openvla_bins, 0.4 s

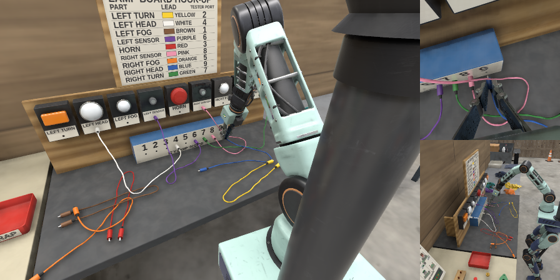R 73 -25 1009, -19 57 80, 89 -25 39, 13. Base. Camera 558, -1 -86 -52

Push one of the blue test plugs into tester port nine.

125 124 130 128 128 128 0 128 128 128
